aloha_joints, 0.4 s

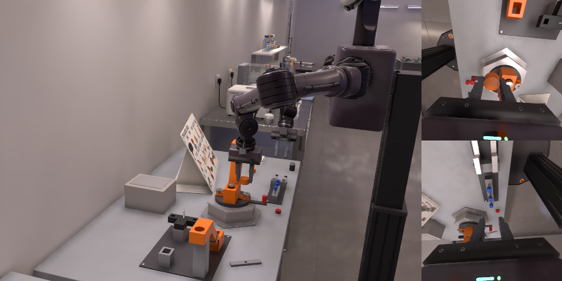R joints 76 74 -110 123 -41 6 37, 326 -153 981, -4 57 -82, -100 -8 -1, 31. L joints 89 59 -110 118 -64 -7 62, 387 201 990, 1 -14 -99, 100 9 0, 34. Torso joints 876. Base. Camera 43 1473 1525, 34 -90 -29, -93 -36 4
[1.545, 1.027, -1.925, 2.062, -1.114, -0.121, 1.079, 0.31, 1.333, 1.285, -1.919, 2.151, -0.720, 0.108, 0.654, 0.28, 0.876, 0.000, 0.000, 0.000]

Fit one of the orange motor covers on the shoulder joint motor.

[1.505, 0.842, -1.890, 1.841, -1.099, -0.073, 1.060, 0.23, 1.332, 1.287, -1.920, 2.153, -0.718, 0.105, 0.653, 0.28, 0.877, 0.000, 0.000, 0.000]
